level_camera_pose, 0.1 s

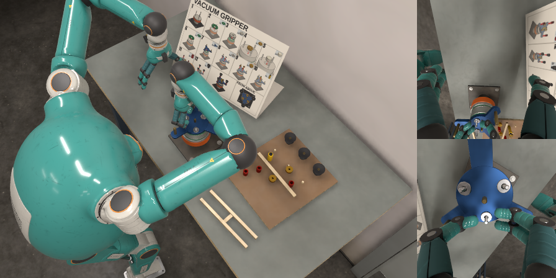R -80 1153 768, 0 100 0, -43 0 -90, 25, tips 0 -22 130, 12 20 131, -12 20 131. L -168 1120 931, -1 100 0, 82 1 57, 126, tips 0 84 140, 12 -83 141, -12 -83 141. Base. Camera 1284, 0 86 51, 100 0 0
R480788442500600500457500410025t500500500i500500500m500500500 L458780483499600500582501557126t500500500i500500500m500500500 B500500500

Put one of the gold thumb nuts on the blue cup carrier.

R480788442500600500457500410026t500499500i500501500 Lt500501500i500501500
